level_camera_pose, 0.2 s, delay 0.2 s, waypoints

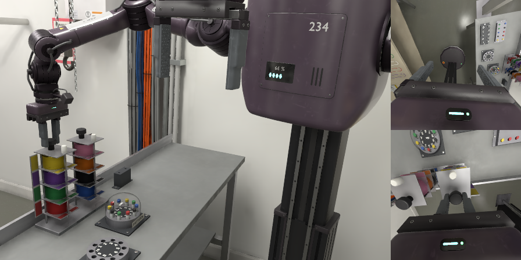R -415 348 956, 0 100 0, -43 0 -90, 30. L 4 60 465, 0 100 0, -80 0 61, 110. Base. Camera 1424, 2 29 96, 100 -6 0
R396587489500600500457500410030 L501515366500600500420500561110 B500500500

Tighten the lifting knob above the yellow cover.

R396587489500600500456500410044
